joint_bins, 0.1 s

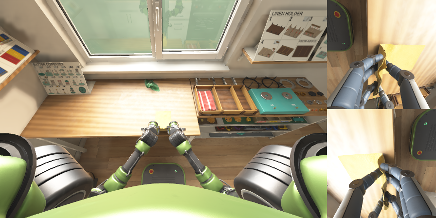R joints -35 -21 119 -33 -51 -130, 412 -51 849, 28 13 -95, -96 5 -27, 0, tips 0 -4 146, 12 6 147, -12 6 148. L joints -35 -21 119 -32 -51 -130, 413 50 851, 28 -14 -95, 96 4 27, 0, tips 0 4 146, 12 -5 148, -12 -6 147. Torso joints 654. Base. Head 0 58. Camera 99 0 1645, 53 0 -85, 0 -100 0

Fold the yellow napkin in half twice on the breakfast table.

135 138 123 141 118 116 1 128 128 128 128 128 128 128 128 128 135 137 123 142 119 116 0 128 128 128 128 128 128 128 128 128 128 128 128 128 128 128
